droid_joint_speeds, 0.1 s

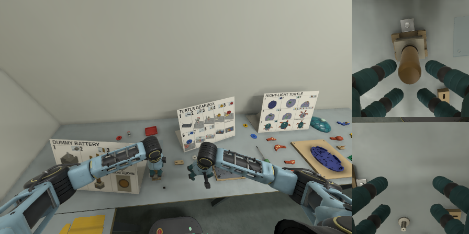R joints 29 44 -65 119 44 -90 -25, 333 -141 109, 0 0 -100, -1 100 0, 48, tips 19 -32 130, 19 32 131, -19 32 131, -19 -32 131. L joints 44 29 -77 102 50 -87 -118, 382 69 102, 0 0 -100, 99 -13 0, 30, tips 18 24 130, 19 -23 130, -19 -16 128, -19 16 129. Torso joints 841. Base. Camera 134 -7 743, 70 -5 -72, -8 -100 0

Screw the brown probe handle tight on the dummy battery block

[0.00, 0.00, 0.00, 0.00, 0.00, 0.00, 0.00, 0.56, 0.000, 0.000, 0.000, 0.000, 0.000, 0.000, 0.000, 0.000, 0.000, 0.000, 0.000, 0.000, -0.27, -0.11, 0.41, -0.12, -0.21, -0.18, 1.84, 0.71, 0.000, 0.000, 0.000, 0.000, 0.000, 0.000, 0.000, 0.000, 0.000, 0.000, 0.000, 0.000, 0.000, 0.000, 0.000, 0.00]
